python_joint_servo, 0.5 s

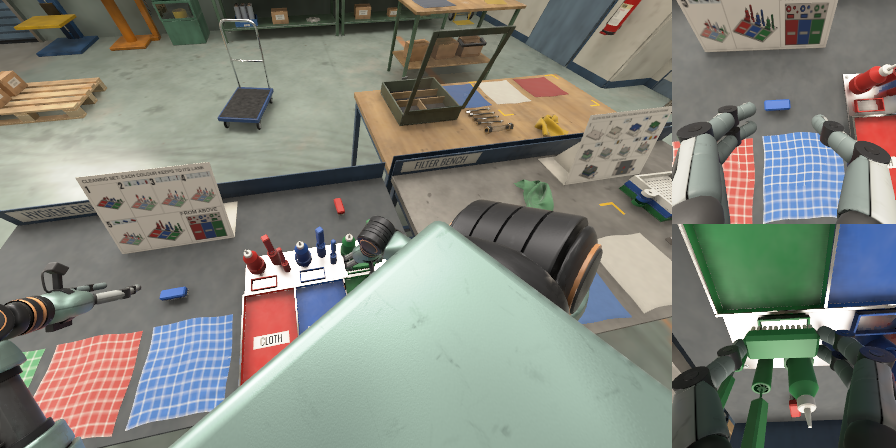R joints -31 24 131 15 -91 -45, 285 -310 101, 12 -7 -99, 49 87 0, 75, tips 0 -49 145, 12 44 147, -12 43 146. L joints 17 19 105 37 -93 65, 575 254 249, 43 -30 -85, -58 -82 0, 61, tips 0 40 145, 12 -38 146, -12 -39 146. Torso joints 879. Base. Head -40 56. Camera 107 -45 788, 43 -36 -83, -64 -77 0
right.servo_j([-0.535, 0.424, 2.283, 0.267, -1.595, -0.789])
right.gripper.move(0.075)
right.move_thumb(0.000, -0.049, 0.145)
right.move_index(0.012, 0.044, 0.147)
right.move_middle(-0.012, 0.043, 0.146)
left.servo_j([0.302, 0.334, 1.835, 0.639, -1.619, 1.135])
left.gripper.move(0.061)
left.move_thumb(0.000, 0.040, 0.145)
left.move_index(0.012, -0.038, 0.146)
left.move_middle(-0.012, -0.039, 0.146)
torso.move(0.879)
base.move(0.000, 0.000, 0.000)
head.move(-0.693, 0.978)

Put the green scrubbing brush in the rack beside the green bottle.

right.servo_j([-0.502, 0.412, 2.220, 0.265, -1.569, -0.815])
right.gripper.move(0.061)
right.move_thumb(0.000, -0.036, 0.144)
right.move_index(0.012, 0.035, 0.146)
right.move_middle(-0.012, 0.031, 0.145)
left.servo_j([0.303, 0.334, 1.833, 0.638, -1.619, 1.134])
left.gripper.move(0.062)
left.move_index(0.012, -0.039, 0.146)
head.move(-0.698, 0.978)
